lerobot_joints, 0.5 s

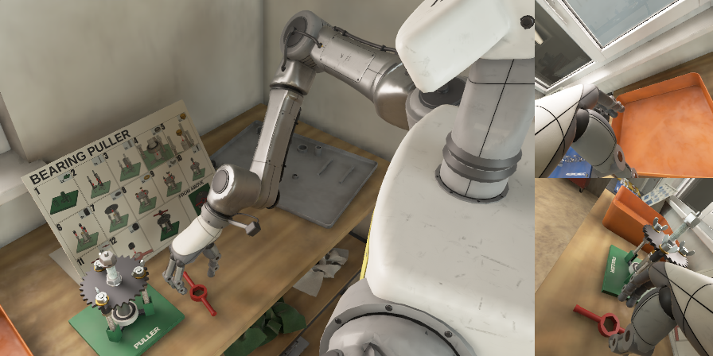R joints 75 56 -121 120 -1 -26 86, 492 -108 55, 0 0 -100, 57 82 0, 52, tips 13 17 134, 25 85 136, 6 84 135, -11 43 72. L joints 34 62 -12 127 53 -99 51, 596 375 342, 0 0 -100, -99 -11 0, 104, tips 9 10 133, 25 -112 135, 6 -113 135, -11 -113 131. Torso joints 785. Base. Camera 88 408 854, 33 -70 -63, -91 -42 0
{"right_j1.pos": 75.4, "right_j2.pos": 56.2, "right_j3.pos": -121.1, "right_j4.pos": 120.0, "right_j5.pos": -1.2, "right_j6.pos": -26.3, "right_j7.pos": 86.0, "right_grip.pos": 50, "right_thumb_x.pos": 13.0, "right_thumb_y.pos": 16.9, "right_thumb_z.pos": 134.1, "right_index_x.pos": 25.4, "right_index_y.pos": 84.9, "right_index_z.pos": 135.6, "right_middle_x.pos": 6.4, "right_middle_y.pos": 84.4, "right_middle_z.pos": 135.5, "right_ring_x.pos": -10.6, "right_ring_y.pos": 43.4, "right_ring_z.pos": 71.7, "left_j1.pos": 34.1, "left_j2.pos": 62.4, "left_j3.pos": -12.1, "left_j4.pos": 126.8, "left_j5.pos": 53.0, "left_j6.pos": -99.3, "left_j7.pos": 51.2, "left_grip.pos": 100, "left_thumb_x.pos": 8.8, "left_thumb_y.pos": 9.9, "left_thumb_z.pos": 133.1, "left_index_x.pos": 24.9, "left_index_y.pos": -112.5, "left_index_z.pos": 134.8, "left_middle_x.pos": 6.5, "left_middle_y.pos": -112.6, "left_middle_z.pos": 135.3, "left_ring_x.pos": -11.4, "left_ring_y.pos": -113.3, "left_ring_z.pos": 131.3, "t1.pos": 785.1, "forward.pos": 0.0, "left.pos": 0.0, "turn_left.pos": 0.0}

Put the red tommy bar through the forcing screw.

{"right_j1.pos": 71.0, "right_j2.pos": 53.9, "right_j3.pos": -120.0, "right_j4.pos": 113.5, "right_j5.pos": -3.9, "right_j6.pos": -20.2, "right_j7.pos": 81.9, "right_grip.pos": 50, "right_thumb_x.pos": 12.8, "right_thumb_y.pos": 16.6, "right_thumb_z.pos": 134.1, "right_index_x.pos": 25.4, "right_index_y.pos": 84.1, "right_index_z.pos": 135.6, "right_middle_x.pos": 6.9, "right_middle_y.pos": 84.6, "right_middle_z.pos": 135.5, "right_ring_x.pos": -10.6, "right_ring_y.pos": 44.1, "right_ring_z.pos": 71.1, "left_j1.pos": 34.1, "left_j2.pos": 62.4, "left_j3.pos": -12.1, "left_j4.pos": 126.9, "left_j5.pos": 53.0, "left_j6.pos": -99.3, "left_j7.pos": 51.3, "left_grip.pos": 100, "left_thumb_x.pos": 8.8, "left_thumb_y.pos": 9.9, "left_thumb_z.pos": 133.1, "left_index_x.pos": 24.9, "left_index_y.pos": -112.4, "left_index_z.pos": 134.9, "left_middle_x.pos": 6.5, "left_middle_y.pos": -112.6, "left_middle_z.pos": 135.3, "left_ring_x.pos": -11.4, "left_ring_y.pos": -113.3, "left_ring_z.pos": 131.3, "t1.pos": 785.1, "forward.pos": 0.0, "left.pos": 0.0, "turn_left.pos": 0.0}
